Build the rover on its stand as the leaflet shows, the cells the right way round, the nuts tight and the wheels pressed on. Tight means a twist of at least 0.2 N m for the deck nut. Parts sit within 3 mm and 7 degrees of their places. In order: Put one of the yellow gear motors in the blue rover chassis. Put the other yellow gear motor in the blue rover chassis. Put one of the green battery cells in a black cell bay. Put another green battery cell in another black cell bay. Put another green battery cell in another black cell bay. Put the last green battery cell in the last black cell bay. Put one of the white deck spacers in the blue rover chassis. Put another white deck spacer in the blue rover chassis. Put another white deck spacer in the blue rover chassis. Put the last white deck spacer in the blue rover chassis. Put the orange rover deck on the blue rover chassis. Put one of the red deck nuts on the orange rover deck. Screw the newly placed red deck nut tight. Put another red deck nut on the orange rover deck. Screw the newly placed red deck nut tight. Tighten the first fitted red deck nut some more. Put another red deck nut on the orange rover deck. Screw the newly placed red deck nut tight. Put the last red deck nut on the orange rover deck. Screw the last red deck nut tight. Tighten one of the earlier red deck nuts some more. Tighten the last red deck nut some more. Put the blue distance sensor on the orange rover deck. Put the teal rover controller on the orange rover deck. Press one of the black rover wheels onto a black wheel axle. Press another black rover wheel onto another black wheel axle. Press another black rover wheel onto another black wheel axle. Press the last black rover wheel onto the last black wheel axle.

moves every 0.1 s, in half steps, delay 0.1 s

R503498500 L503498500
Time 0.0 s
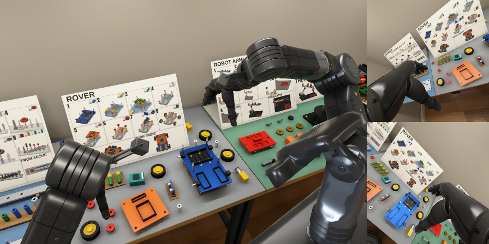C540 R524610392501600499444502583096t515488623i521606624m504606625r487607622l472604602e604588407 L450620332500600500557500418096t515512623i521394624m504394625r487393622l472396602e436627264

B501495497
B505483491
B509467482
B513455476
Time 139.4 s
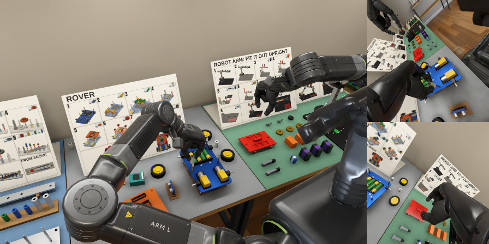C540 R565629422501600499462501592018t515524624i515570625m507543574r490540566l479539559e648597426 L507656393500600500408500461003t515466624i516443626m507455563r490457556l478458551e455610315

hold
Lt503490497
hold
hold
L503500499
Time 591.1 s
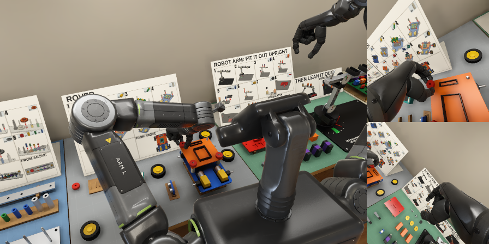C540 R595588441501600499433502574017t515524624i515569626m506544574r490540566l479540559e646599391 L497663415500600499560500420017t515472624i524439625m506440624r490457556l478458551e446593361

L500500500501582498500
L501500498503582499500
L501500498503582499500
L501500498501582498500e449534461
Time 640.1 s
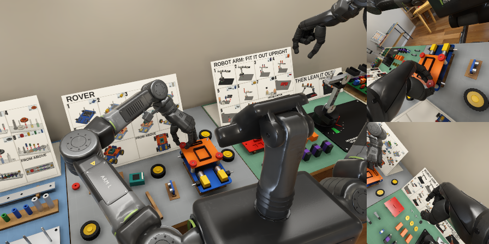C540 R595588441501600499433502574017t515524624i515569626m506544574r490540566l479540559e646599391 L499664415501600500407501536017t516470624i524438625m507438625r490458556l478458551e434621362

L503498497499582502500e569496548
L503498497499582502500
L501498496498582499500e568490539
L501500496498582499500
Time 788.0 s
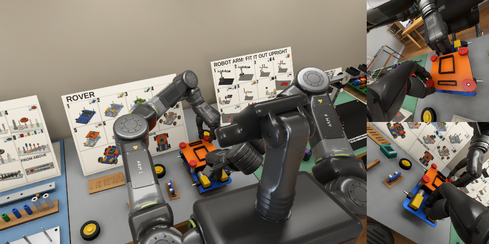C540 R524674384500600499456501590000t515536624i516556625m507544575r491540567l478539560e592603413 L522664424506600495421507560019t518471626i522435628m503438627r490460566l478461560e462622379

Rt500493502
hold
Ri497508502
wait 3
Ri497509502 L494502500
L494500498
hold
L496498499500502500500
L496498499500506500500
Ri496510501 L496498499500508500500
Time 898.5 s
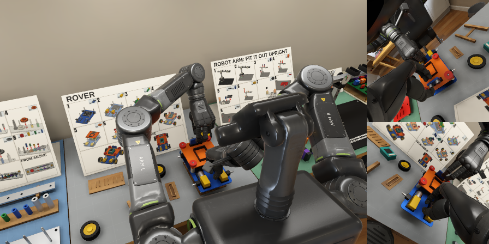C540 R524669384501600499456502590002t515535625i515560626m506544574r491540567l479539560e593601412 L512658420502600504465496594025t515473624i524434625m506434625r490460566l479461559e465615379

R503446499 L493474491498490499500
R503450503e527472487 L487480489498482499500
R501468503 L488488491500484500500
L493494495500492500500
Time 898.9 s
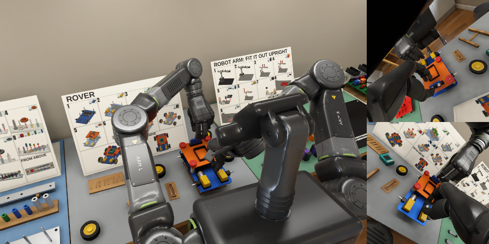C540 R525659385501600499456502590000t515536625i516557625m506544574r491540567l479539560e597595409 L511653418501600504458497591025t515473624i524434625m506434625r490460566l479461560e463613378

hold
hold
hold
R510486506501502498500 L492494488500486500500t500506500i500494500m500494500
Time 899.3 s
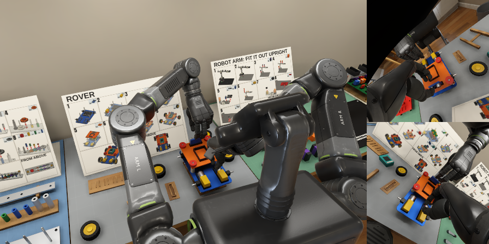C540 R525658385501600498456502590000t515536625i516557625m506544574r491540567l479539560e598594409 L510653418501600504457497590025t515473624i524434625m506434625r490460566l479461559e462613377

R524474516501504496500 L482490480498470499500t500511500i500488500m500488500e454490480
R537470527502508494500 L473486477498460499500t500515500i500485500m500485500
R546478531503508493500 L473488477498460499500
R549482534505508493500 L472486478498460499500
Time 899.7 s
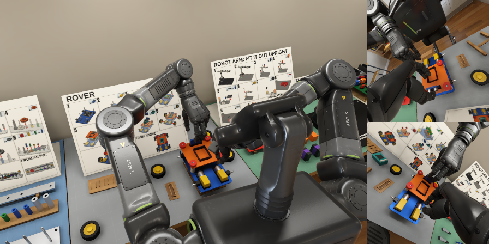C540 R530654389503600499459502591000t515536625i516557625m506544574r491540567l479539560e604594408 L507652415501600503440498580049t515485624i524421625m506421625r490460566l479461559e454611374

R549486534503508493500e556500489 L472488478496460499500
R549486534503510493500 L472488478496460499500
R549484534503510493500 L473486477498460499500
R551486535503508493500 L473490477498460499500
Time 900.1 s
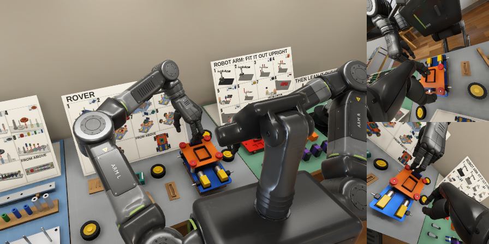C540 R540651396508600501465502594000t515536625i516557625m506544574r491540567l479539560e615594406 L501649411501600501421500561056t515489624i524418625m506418625r490460566l479461559e443610367

R552484537503508493500 L472490478498460499500e451492455
R551486539503508493500 L473494481498460499500
R549490540503508493500 L475498482498460499500
R545496545504510491500 L475500482500460500500
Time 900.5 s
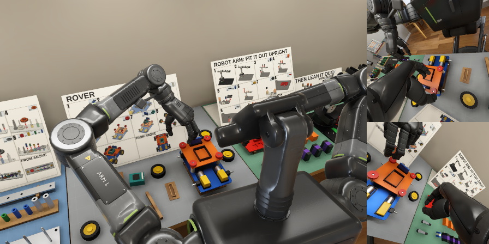C540 R550649403513599502470502595000t515536625i516557625m506544574r491540567l479539560e626597403 L496648408500600500407500537056t515489624i524418625m506418625r490460566l479461559e433609358

R540502547504510491500e531512491 L475504482500460500500
R535508548504510491500 L476504484500460500500
R534510550504510491500 L473504485500458500500
R534512550502510490500 L473504485500460500500e468496449
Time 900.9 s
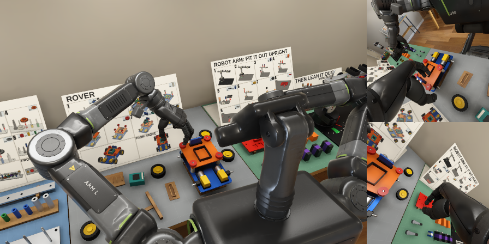C540 R558650413519598503476502597000t515536625i516557625m506544574r491540567l479539560e633599401 L491649405500600500401500511056t515489624i524418625m506418625r490460566l479461559e425609349

R536506552504508491500 L474504484500460500500
R536504550504508491500 L475504482500460500500
R540506547504508491500 L475506482500460500500
R538508545504510491500 L474504484500460500500e477496448
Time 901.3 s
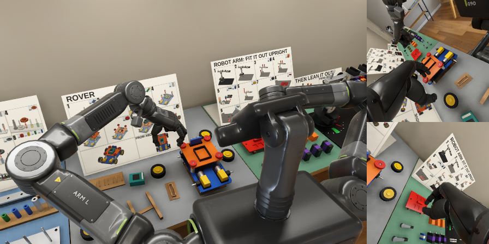C540 R565652423525597503482502598000t515536625i516557625m506544574r491540567l479539560e637603400 L486650402500600500401500483056t515489624i524418625m506418625r490460566l479461559e419608339

R537506544503508493500 L474506484500460500500
R528504534502506494500 L474506484500460500500
R518502520501504496500 L474508484500460500500
R508500507 L473506485502460501500
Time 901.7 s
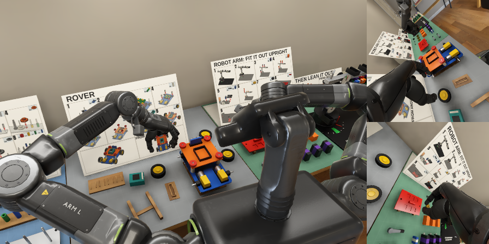C540 R571653431530595502487502599000t515536625i516557625m506544574r491540567l479539560e640606399 L481652400500600500410500457056t515489624i524418625m506418625r490460566l479461560e415608329

R502498501501502498500 L476504484502462501500e489496455
R501498498 L485502488500476500500
L494498493500490500500
hold
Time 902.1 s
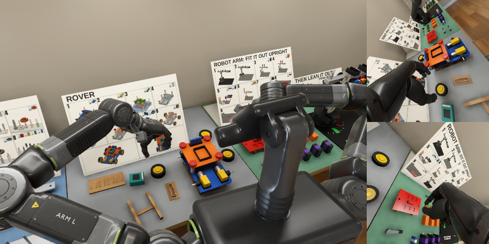C540 R572653432531595502488502599000t515536625i516557625m506544574r491540567l479539560e640606400 L477653397500600500421501439056t515489624i524418625m506418625r490460566l479461559e412608320

hold
hold
L491502495500486500500
L482506491500470500500
L476510489500460500500
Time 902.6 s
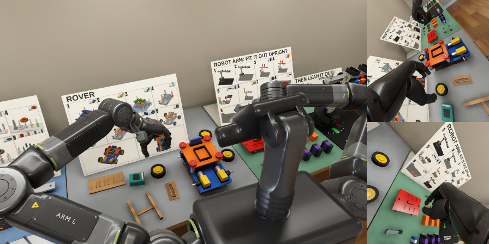C540 R572653432531595502488502599000t515536625i516557625m506544574r491540567l479539560e640606400 L476653397500600500423500437056t515489624i524418625m506418625r490460566l479461559e412608319

L476510489500460500500
L478512491500460500500e496496471
L477512493502460501500
L479514494502460501500
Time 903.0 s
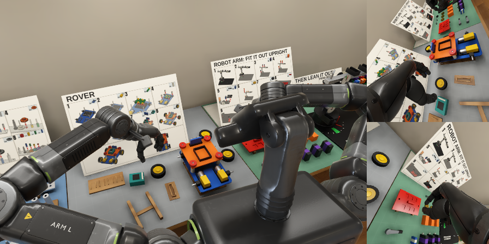C540 R572653432531595502488502599000t515536625i516557625m506544574r491540567l479539560e640606400 L471656396501600500443501418056t515489624i524418625m506418625r490460566l479461559e411609313

L478518491500460500500
L478520491500460500500
L477520493500460500500
L477518493499458502500
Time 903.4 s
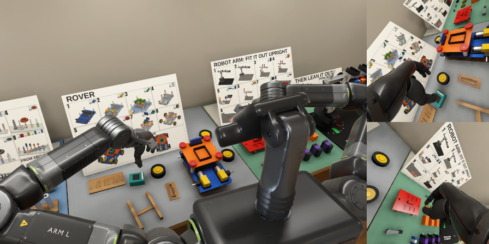C540 R572653432531595502488502599000t515536625i516557625m506544574r491540567l479539560e640606400 L466659395501600501467501406056t515489624i524418625m506418625r490460566l479461559e410609309

L477516493499458502500e500496494
L475516493500460500500
L476518491500460500500
L478518491500460500500
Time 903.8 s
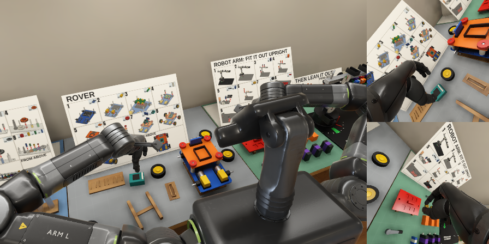C540 R572653432531595502488502599000t515536625i516557625m506544574r491540567l479539560e640606400 L461663394500600501494501400056t515489624i524418625m506418625r490460566l479461559e410610307

L484520492499462502500
L490526494499476502500e496514511
L493532495499490502500
L497536497500498500500
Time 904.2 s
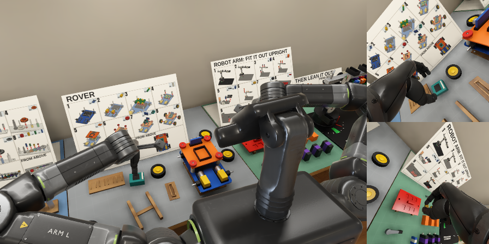C540 R572653432531595502488502599000t515536625i516557625m506544574r491540567l479539560e640606400 L458667393500600501517501401056t515489624i524418625m506418625r490460566l479461559e410611308

L499532497
L501524498
L501514496
L501506496
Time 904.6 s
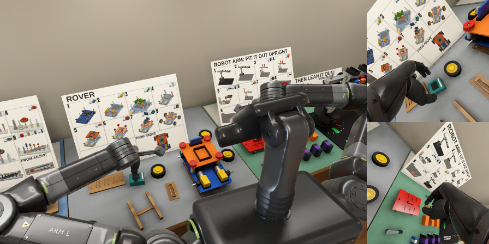C540 R572653432531595502488502599000t515536625i516557625m506544574r491540567l479539560e640606400 L457674392500600500519500402056t515489624i524418625m506418625r490460566l479461560e409614309

hold
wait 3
L503502499
L503504499
L502510501
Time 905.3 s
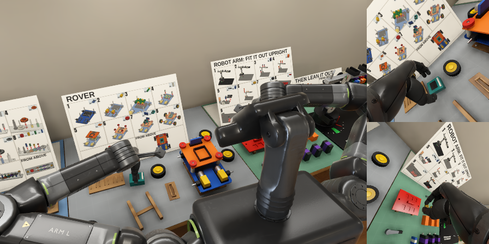C540 R572653432531595502488502599000t515536625i516557625m506544574r491540567l479539560e640606400 L457675392500600500519501402056t515489624i524418625m506418625r490460566l479461559e409615309

L500514500
L500520500500498500500
L501520498
L503518499e495516502
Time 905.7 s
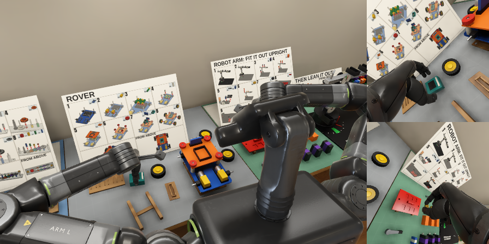C540 R572653432531595502488502599000t515536625i516557625m506544574r491540567l479539560e640606400 L457679392500600500519500402056t515489624i524418625m506418625r490460566l479461560e409616310

L503514497
L501510498
L501506498
L501506498
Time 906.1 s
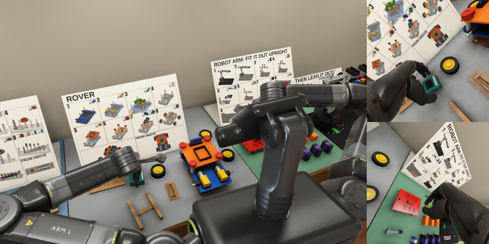C540 R572653432531595502488502599000t515536625i516557625m506544574r491540567l479539560e640606400 L457682392500600500519500402056t515489624i524418625m506418625r490460566l479461560e408618311

hold
hold
hold
hold
Lt500493500i500505500m500505500
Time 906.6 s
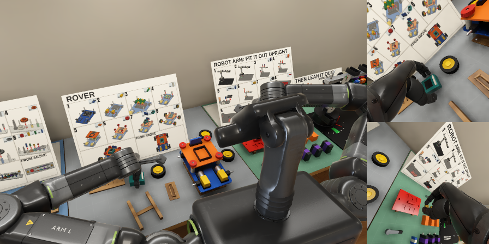C540 R572653432531595502488502599000t515536625i516557625m506544574r491540567l479539560e640606400 L457683392500600500519500402056t515489624i524418625m506418625r490460566l479461559e408619311

hold
Li500505500
Lt500496500i500505500m500504500
Lt500496500i500505500m500504500
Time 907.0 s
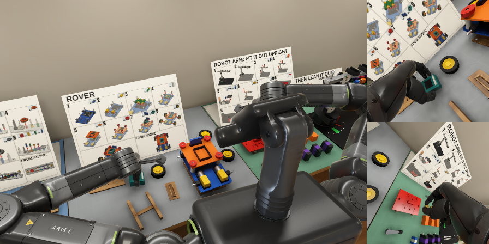C540 R572653432531595502488502599000t515536625i516557625m506544574r491540567l479539560e640606400 L457683392500600500519500402045t515482624i524423625m506422625r490460566l479461560e408619311

Li500505500m500504500
Lt500496500i500504500m500504500
Lt500501500i500499500m500504500
Lm500504500
Lt501492498i499504499m500502499l500500499
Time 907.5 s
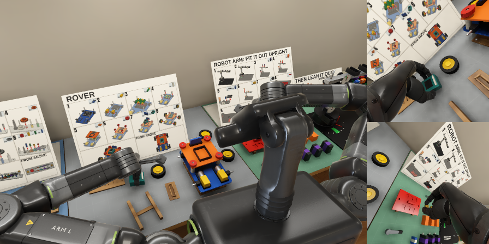C540 R572653432531595502488502599000t515536625i516557625m506544574r491540567l479539560e640606400 L457683392500600500519500402038t515480625i524427625m506427625r490460566l479461560e408619311

Lt501481496i499509499m500505498r500500497l500500498
Lt502474494i499512498m500508497l501500497
Lt502477494m500510497r500500497
Li499512497m500511496r500500497l501500497
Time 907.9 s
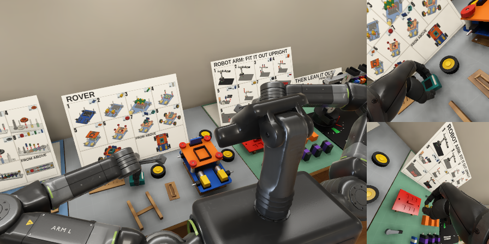C540 R572653432531595502488502599000t515536625i516557625m506544574r491540567l479539560e640606400 L457683392500600500519500402035t515478624i524428625m506428625r490460564l479461558e408619311

L501492498r500500497
L501484498r500500497l500500498
L503472499m499511497r500500497l500500498
L503462499
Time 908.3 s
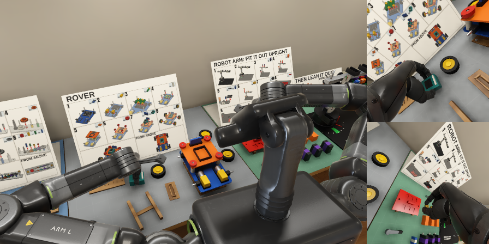C540 R572653432531595502488502599000t515536625i516557625m506544574r491540567l479539560e640606400 L457682392500600500519500402035t515478624i524428625m507428625r490460561l479461555e408618311

L504456501r500499498l500499498
L507452503
L516452502500508500500
L527450502500520500500r499499499l500499499
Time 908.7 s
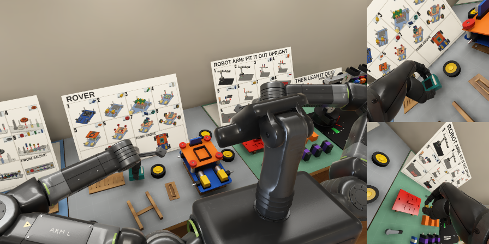C540 R572653432531595502488502599000t515536625i516557625m506544574r491540567l479539560e640606400 L458674393500600500519500402035t515478624i524428625m506428625r491460558l479460552e409616310

L537448504500530500500
L545444507500534500500
L549446506500536500500r500499499l500499499
L552448505501538498500e511470517
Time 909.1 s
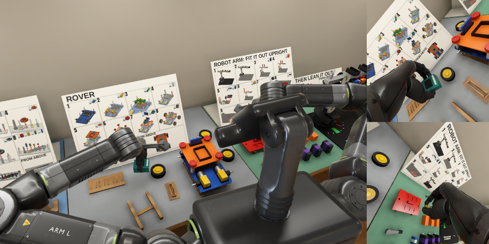C540 R572653432531595502488502599000t515536625i516557625m506544574r491540567l479539560e640606400 L464665394500600500503500400035t515478624i524428625m506428625r490459557l478459552e410612311

L552454505501538498500
L554456506501538498500r500498499
L555468506500536500500
L557476509500536500500
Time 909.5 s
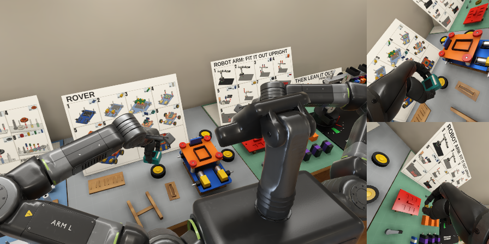C540 R572653432531595502488502599000t515536625i516557625m506544574r491540567l479539560e640606400 L474656395500600500477501403035t515478624i524428625m506428625r490458556l478458551e412607315

L556486511500536500500
L558492512500538500500
L557494513500538500500e517488545
L555494513501538498500
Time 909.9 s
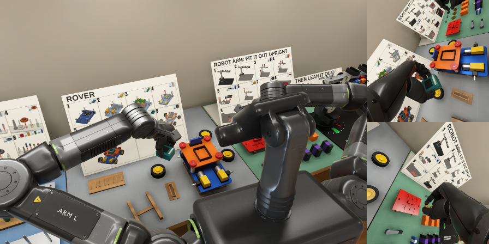C540 R572653432531595502488502599000t515536625i516557625m506544574r491540567l479539560e640606400 L485652397500600500454500411035t515478624i524428625m506428625r490457556l478458551e414604324

L554494515501536498500
L557496513501536498500
L557498513500536500500
L555496513502538501500e525498551
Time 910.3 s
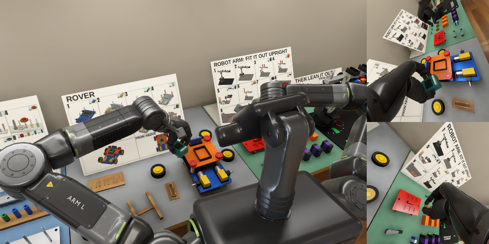C540 R572653432531595502488502599000t515536625i516557625m506544574r491540567l479539560e640606400 L497652400500600500433500426035t515478624i524428625m506428625r490457556l478458551e418603333

L551498511502538501500
L552498509501536498500
L551502511501532498500
L549506512500528500500
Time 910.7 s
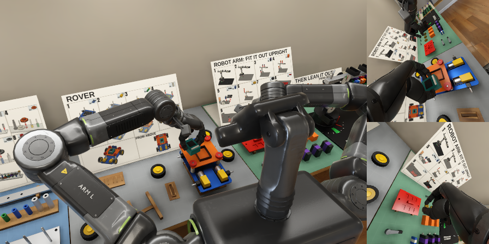C540 R572653432531595502488502599000t515536625i516557625m506544574r491540567l479539560e640606400 L507652403500600501416500445035t515478624i524428625m506428625r490457556l478458551e424604344

L541512511500524500500
L531516510500518500500
L518518505501512498500
L510516502
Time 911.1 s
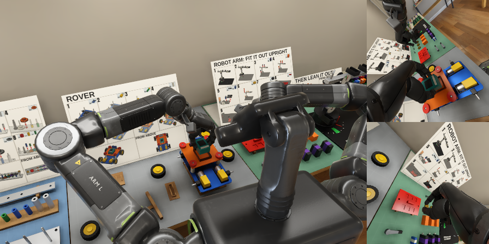C540 R572653432531595502488502599000t515536625i516557625m506544574r491540567l479539560e640606400 L516654406500600500408500460035t515478624i524428625m506428625r490457556l478458551e429607353

L502512501
L500508500e502496501
hold
hold
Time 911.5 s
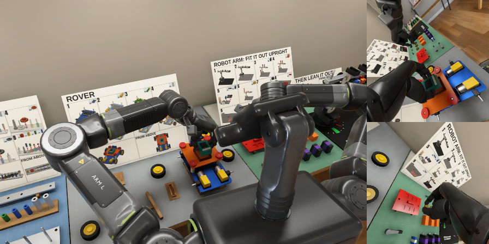C540 R572653432531595502488502599000t515536625i516557625m506544574r491540567l479539560e640606400 L517657406501600500407501463035t515478624i524428625m506428625r490457556l478458551e430608354

hold
hold
L499498497
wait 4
L497498497
L497500497500498500500
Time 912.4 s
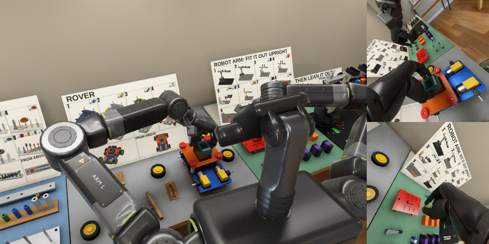C540 R572653432531595502488502599000t515536625i516557625m506544574r491540567l479539560e640606400 L517657406501600501407501463035t515478624i524428625m506428625r490457556l478458551e430608354

L495502496501498498500
hold
L495500496
hold
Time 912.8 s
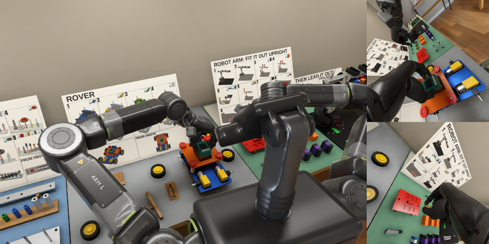C540 R572653432531595502488502599000t515536625i516557625m506544574r491540567l479539560e640606400 L516658406501600501408502462035t515478624i524428625m506428625r490457556l478458551e429608353

hold
L499498497501500498500
hold
hold
